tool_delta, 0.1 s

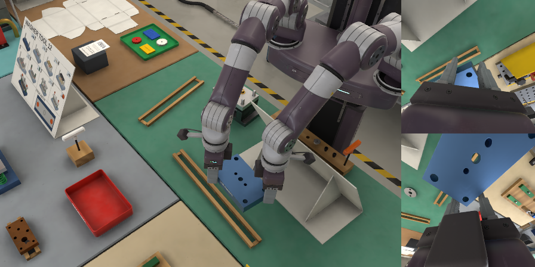R 38 910 684, -1 100 2, -10 2 -100, 47. L 188 911 619, 1 100 0, -9 0 -100, 47. Base. Camera 1974, 0 74 67, 100 0 0

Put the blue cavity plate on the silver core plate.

R507505496499502503497 L494496497500498503497 B496494500
